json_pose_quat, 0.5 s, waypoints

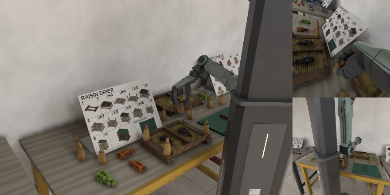R 310 267 133, -23 2 -97, 3 100 1, 20, tips 19 34 148, 31 73 150, 8 73 149, -13 52 68. Base. Camera -1058 465 782, 91 0 -41, 0 -100 1
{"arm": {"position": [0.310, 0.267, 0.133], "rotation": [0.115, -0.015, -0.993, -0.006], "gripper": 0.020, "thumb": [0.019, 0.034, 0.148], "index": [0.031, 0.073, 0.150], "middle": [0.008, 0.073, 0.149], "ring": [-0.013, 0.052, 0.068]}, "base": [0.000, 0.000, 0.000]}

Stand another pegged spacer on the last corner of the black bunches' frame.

{"arm": {"position": [0.257, 0.251, 0.117], "rotation": [0.119, 0.119, -0.986, 0.012], "gripper": 0.006, "thumb": [0.022, 0.046, 0.145], "index": [0.029, 0.065, 0.147], "middle": [0.008, 0.069, 0.148]}, "base": [0.001, 0.000, 0.000]}
